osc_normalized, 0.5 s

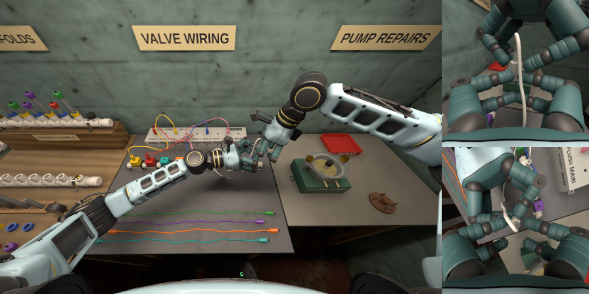R 439 -139 217, 5 23 -97, 94 -34 -3, 22, tips 18 -19 109, 19 19 109, -19 19 109, -19 -19 109. L 445 -137 203, 15 -99 4, -99 -15 6, 3, tips 19 10 109, 19 -9 109, -19 -5 107, -19 5 107. Base. Head 0 49. Camera 132 -1 590, 66 0 -75, 0 -100 0

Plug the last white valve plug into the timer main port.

[0.000, 0.000, 0.000, 0.000, 0.000, 0.000, 0.79, 0.000, 0.035, 0.002, 0.000, -0.032, 0.001, 0.000, -0.032, 0.001, 0.000, 0.031, -0.001, 0.000, 0.000, 0.000, 0.000, 0.000, 0.000, 1.00, 0.000, -0.013, -0.019, 0.000, 0.013, -0.025, 0.000, 0.014, -0.025, 0.000, -0.013, -0.025, 0.000, 0.000, 0.000, 0.000, 0.000]
